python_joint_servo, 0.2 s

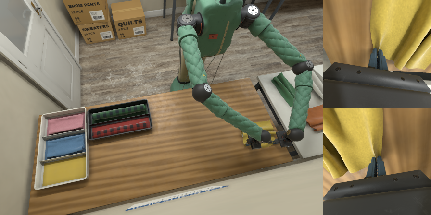R joints 90 10 -114 65 -80 68 -28, 928 52 19, 0 0 -100, 99 -15 0, 4. L joints 76 34 -87 68 81 -81 -64, 962 260 19, 0 0 -100, -99 15 0, 4. Torso joints 686. Base. Camera 1063 -653 1272, -42 10 -90, 23 97 1
right.servo_j([1.567, 0.171, -1.991, 1.136, -1.397, 1.186, -0.481])
right.gripper.move(0.004)
left.servo_j([1.326, 0.589, -1.523, 1.195, 1.409, -1.407, -1.112])
left.gripper.move(0.004)
torso.move(0.686)
base.move(0.000, 0.000, 0.000)

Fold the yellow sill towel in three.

right.servo_j([1.598, 0.191, -1.978, 1.179, -1.393, 1.200, -0.465])
left.servo_j([1.349, 0.606, -1.512, 1.232, 1.409, -1.439, -1.094])
